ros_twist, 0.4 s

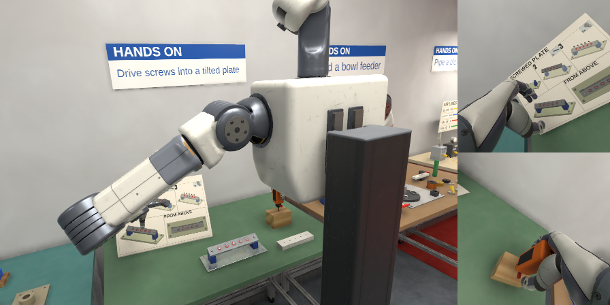R 528 -241 163, 5 -2 -100, 99 -14 5, 64, tips 14 7 124, 21 86 125, 4 86 126, -12 86 122, -28 88 109. L 559 396 194, 42 -3 -91, -90 7 -42, 50, tips 15 -14 124, 23 -79 126, 6 -79 125, -10 -40 66, -21 -39 59. Base. Camera -455 463 701, 88 -40 -26, -43 -90 -5

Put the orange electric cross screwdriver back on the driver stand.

right_twist: {linear: {x: 0.000, y: 0.000, z: 0.034}, angular: {x: 0.00, y: 0.00, z: 0.00}}
right_gripper: {position: 0.063}
right_thumb: {thumb_x: 0.000, thumb_y: 0.000, thumb_z: 0.000}
right_index: {index_x: 0.000, index_y: 0.000, index_z: 0.000}
right_middle: {middle_x: 0.000, middle_y: 0.000, middle_z: 0.000}
right_ring: {ring_x: 0.000, ring_y: 0.000, ring_z: 0.000}
right_little: {little_x: 0.000, little_y: 0.000, little_z: 0.000}
left_twist: {linear: {x: 0.000, y: 0.000, z: 0.000}, angular: {x: 0.00, y: 0.00, z: 0.00}}
left_gripper: {position: 0.050}
left_thumb: {thumb_x: 0.000, thumb_y: 0.000, thumb_z: 0.000}
left_index: {index_x: 0.000, index_y: 0.000, index_z: 0.000}
left_middle: {middle_x: 0.000, middle_y: 0.000, middle_z: 0.000}
left_ring: {ring_x: 0.000, ring_y: 0.000, ring_z: 0.000}
left_little: {little_x: 0.000, little_y: 0.000, little_z: 0.000}
cmd_vel: {linear: {x: 0.000, y: 0.000}, angular: {z: 0.000}}
